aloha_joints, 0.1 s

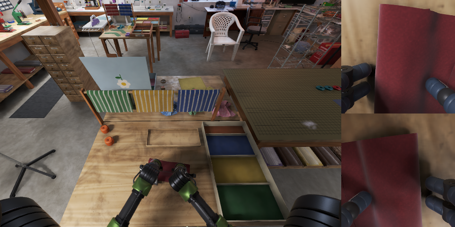R joints -41 -16 111 -31 -70 -125, 359 -51 17, -1 0 -100, -99 17 1, 60, tips 0 -39 145, 12 38 147, -12 38 146. L joints -28 -18 113 -14 -58 -158, 381 84 17, -1 0 -100, 99 -17 -1, 61, tips 0 40 146, 12 -38 146, -12 -38 147. Torso joints 677. Base. Head 0 48. Camera 109 0 881, 67 0 -74, 0 -100 0
[-0.489, -0.312, 1.966, -0.237, -1.004, -2.760, 0.48, 0.000, 0.040, 0.146, 0.012, -0.038, 0.146, -0.012, -0.038, 0.147, -0.709, -0.275, 1.935, -0.546, -1.227, -2.189, 0.47, 0.000, -0.039, 0.145, 0.012, 0.038, 0.147, -0.012, 0.038, 0.146, 0.677, 0.000, 0.000, 0.000, -0.001, 0.837]

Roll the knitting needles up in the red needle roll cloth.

[-0.488, -0.311, 1.964, -0.235, -1.006, -2.761, 0.42, 0.000, 0.035, 0.146, 0.012, -0.033, 0.146, -0.012, -0.034, 0.147, -0.706, -0.274, 1.930, -0.541, -1.226, -2.192, 0.42, 0.000, -0.034, 0.146, 0.012, 0.034, 0.147, -0.012, 0.033, 0.146, 0.677, 0.000, 0.000, 0.000, -0.004, 0.837]
